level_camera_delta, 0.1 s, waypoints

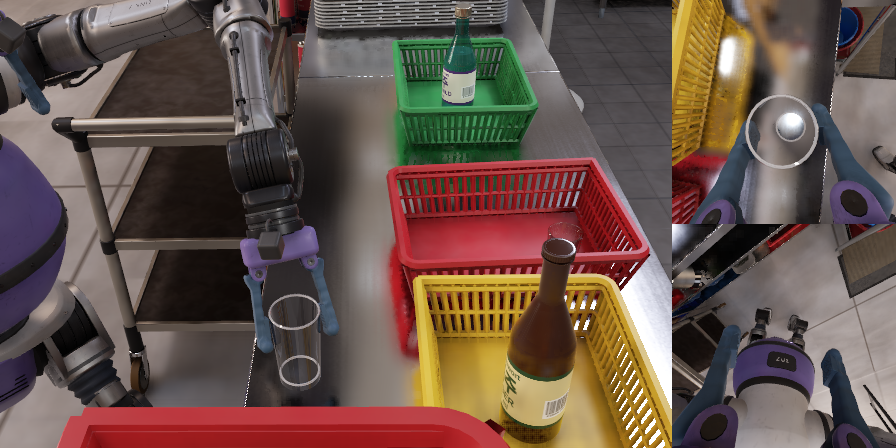R -407 377 756, 0 100 0, -73 0 -69, 100. L -70 622 655, 17 84 -51, -95 0 -32, 66. Camera 699, -2 58 81, 100 4 0

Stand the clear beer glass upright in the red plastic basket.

R500500500 L500500500500500500455
